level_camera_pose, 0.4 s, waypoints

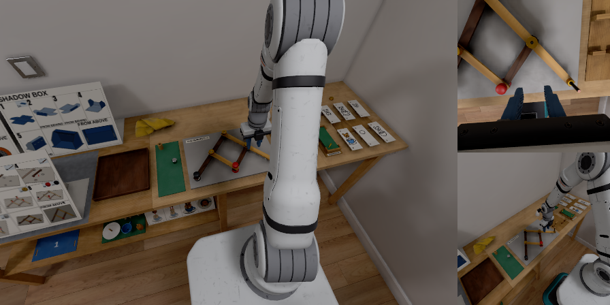R 104 663 541, 1 100 0, 97 -1 25, 34. Base. Head -14 53. Camera 803, 0 80 60, 100 0 0
R526666385501600500597499525034 B500500500 E500500

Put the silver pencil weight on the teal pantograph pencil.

R485670386500600500597500525034
